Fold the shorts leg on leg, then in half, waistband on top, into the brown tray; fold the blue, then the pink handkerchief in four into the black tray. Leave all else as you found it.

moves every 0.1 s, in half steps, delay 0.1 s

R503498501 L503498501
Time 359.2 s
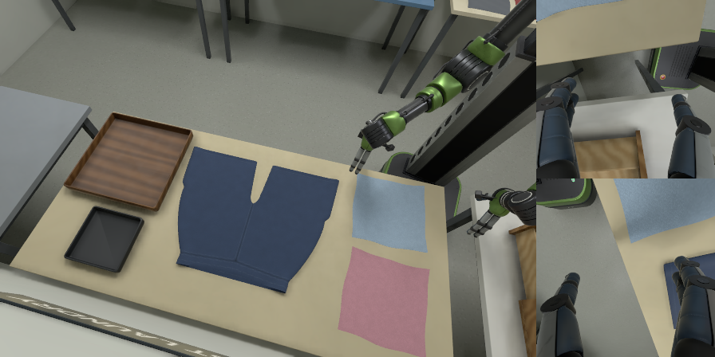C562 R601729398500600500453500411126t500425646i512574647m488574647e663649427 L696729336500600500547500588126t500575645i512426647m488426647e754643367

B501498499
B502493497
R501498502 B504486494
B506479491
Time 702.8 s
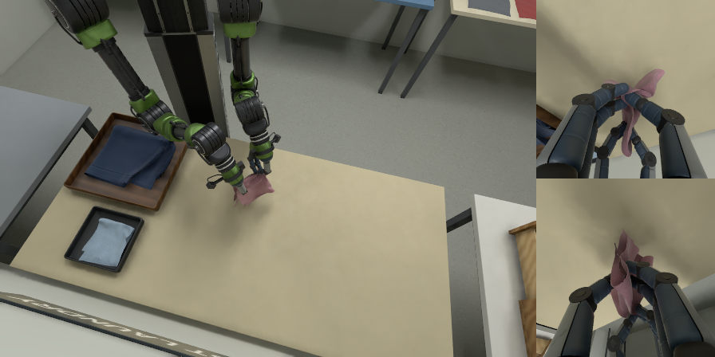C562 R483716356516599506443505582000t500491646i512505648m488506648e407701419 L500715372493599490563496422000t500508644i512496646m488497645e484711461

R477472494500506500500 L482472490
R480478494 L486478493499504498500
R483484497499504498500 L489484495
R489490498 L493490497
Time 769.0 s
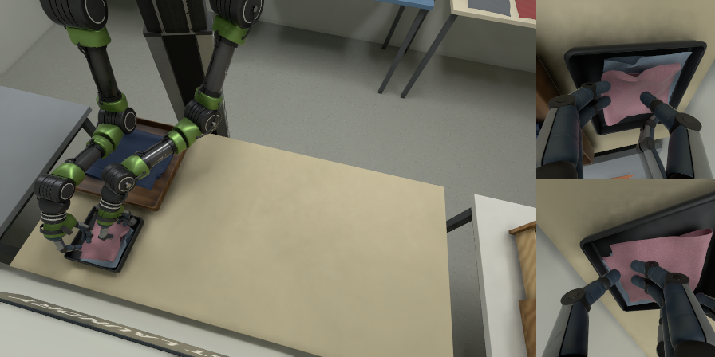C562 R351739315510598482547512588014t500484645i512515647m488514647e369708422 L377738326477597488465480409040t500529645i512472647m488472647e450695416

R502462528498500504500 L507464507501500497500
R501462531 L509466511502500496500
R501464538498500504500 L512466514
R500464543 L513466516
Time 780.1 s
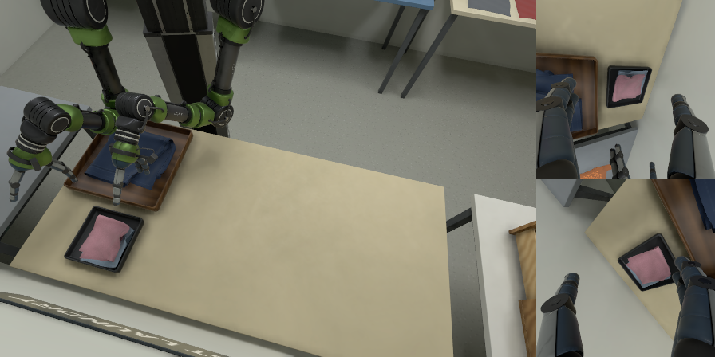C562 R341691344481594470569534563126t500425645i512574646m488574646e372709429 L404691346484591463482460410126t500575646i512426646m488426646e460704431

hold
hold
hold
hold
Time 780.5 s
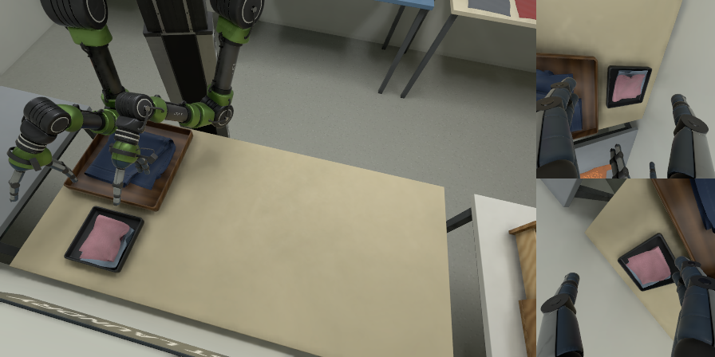C562 R341691344481594470569534563126t500425645i512574646m488574646e372709429 L404691346484591463482460410126t500575646i512426646m488426646e460704431

done
